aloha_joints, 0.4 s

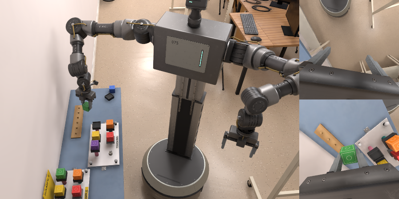R joints 66 83 -101 114 -57 -20 118, 312 -530 151, 4 -4 -100, 3 100 -4, 39. L joints 121 48 -125 117 -71 13 155, 465 351 371, 0 0 -100, 0 100 0, 110. Torso joints 930. Base. Camera 1271 253 1359, -67 -26 -70, -38 93 2
[2.117, 0.832, -2.186, 2.043, -1.237, 0.232, 2.709, 1.00, 1.155, 1.450, -1.771, 1.990, -0.996, -0.341, 2.061, 0.35, 0.930, 0.000, 0.000, 0.000]

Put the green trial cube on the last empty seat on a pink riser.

[2.117, 0.832, -2.186, 2.043, -1.237, 0.232, 2.709, 1.00, 1.182, 1.309, -1.733, 2.041, -1.082, -0.397, 1.941, 0.26, 0.930, 0.000, 0.000, 0.000]
